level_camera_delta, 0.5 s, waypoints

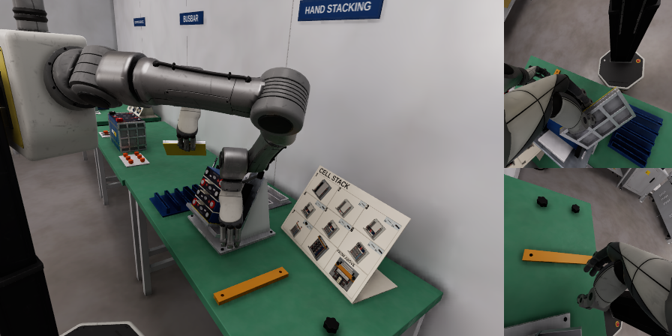R -18 536 772, -1 95 32, 1 32 -95, 49, tips 13 18 134, 25 83 136, 7 83 136, -11 84 131. L -213 338 1016, -6 85 53, -2 -53 85, 2, tips 17 -41 133, 25 -59 135, 6 -59 135, -12 -58 131. Base. Camera 682, 3 38 93, 100 -7 0

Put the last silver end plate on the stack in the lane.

R551549451478462496501t500499500i500501500 L534502438520574496498t497488496i498510496m500504498r500501500 B500500500
